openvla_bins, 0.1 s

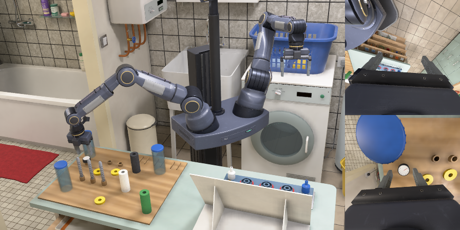R -435 185 1964, 12 80 58, 95 7 -29, 56. L 596 -200 1928, 5 96 28, 99 -1 -14, 110. Base. Camera 1125, -8 -88 -47

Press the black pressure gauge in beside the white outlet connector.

129 128 128 128 128 128 131 128 128 128 128 128 128 255 128 128 128
